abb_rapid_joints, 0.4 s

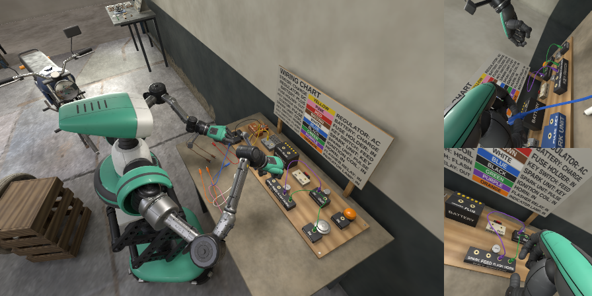R joints 73 69 -38 113 64 -91 50, 529 -319 224, 2 9 -100, 96 -26 0, 15, tips 18 26 106, 17 67 108, 6 44 74, -10 40 66, -21 39 60. L joints 102 47 -97 129 18 -41 53, 498 -40 171, 61 -22 -76, -36 78 -51, 0, tips 18 -36 105, 19 -57 107, 7 -45 62, -10 -43 56, -22 -42 51. Torso joints 204. Base. Camera 153 -768 984, 26 65 -72, 89 -45 -8
T_ROB_R: MoveAbsJ [72.5,68.5,-37.6,112.9,64.1,-91.4,49.9], vmax, fine, tool0;
T_ROB_R: g_MoveTo 14.6;
T_ROB_R: Set_thumb [17.6,26.0,106.5];
T_ROB_R: Set_index [17.2,67.3,107.6];
T_ROB_R: Set_middle [6.5,43.9,73.9];
T_ROB_R: Set_ring [-9.7,40.1,66.1];
T_ROB_R: Set_little [-21.5,38.7,59.8];
T_ROB_L: MoveAbsJ [102.0,46.5,-96.8,129.3,18.3,-41.3,52.6], vmax, fine, tool0;
T_ROB_L: g_MoveTo 0.0;
T_ROB_L: Set_thumb [18.1,-36.4,104.9];
T_ROB_L: Set_index [18.5,-56.9,107.2];
T_ROB_L: Set_middle [6.6,-45.4,62.4];
T_ROB_L: Set_ring [-10.1,-43.1,56.0];
T_ROB_L: Set_little [-21.7,-41.6,50.9];
Set_torso [203.7];
Set_base [0.0,0.0,0.0];

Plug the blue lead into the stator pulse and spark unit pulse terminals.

T_ROB_R: g_MoveTo 14.4;
T_ROB_R: Set_thumb [17.5,26.0,106.6];
T_ROB_R: Set_index [17.0,67.5,108.2];
T_ROB_R: Set_middle [6.5,44.0,74.0];
T_ROB_R: Set_ring [-9.7,40.0,66.5];
T_ROB_R: Set_little [-21.2,38.6,59.8];
T_ROB_L: MoveAbsJ [95.6,52.7,-89.6,132.8,-0.4,-37.0,56.5], vmax, fine, tool0;
T_ROB_L: Set_thumb [19.8,-51.1,97.1];
T_ROB_L: Set_index [22.5,-41.0,96.2];
T_ROB_L: Set_middle [6.6,-45.4,62.3];
T_ROB_L: Set_ring [-10.2,-43.3,55.8];
T_ROB_L: Set_little [-21.3,-41.6,50.9];
